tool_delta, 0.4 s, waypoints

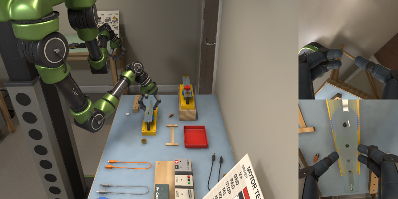R -39 757 1186, -3 100 1, -100 -3 7, 36, tips 0 -27 145, 12 26 146, -12 26 147. L -267 710 1789, 0 100 0, 89 0 46, 22, tips 0 20 130, 12 -19 130, -12 -19 131. Base. Camera 851, -3 51 86, 100 5 0

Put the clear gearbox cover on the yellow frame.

R500500502500501501485t500508498i500493498m500494499 L500500500500500500501t500500500i500500500m500500500 B500500500
